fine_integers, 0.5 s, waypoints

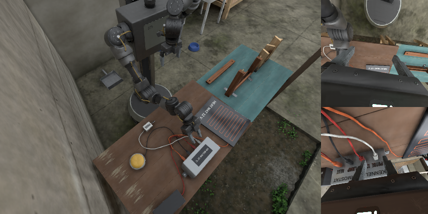R 723 -181 71, 62 6 -78, -10 99 0, 47. L 313 -53 293, 0 0 -100, 0 100 0, 110. Base. Camera 853 -560 964, -40 33 -85, 62 79 1
72270,-18066,7144,-1294,24689,439,4699,31255,-5279,29290,18,-31395,3,11000,0,0,0

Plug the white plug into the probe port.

65488,-23977,9179,-1303,24617,440,10999,31226,-5318,29301,13,-31404,1,11000,19,0,5
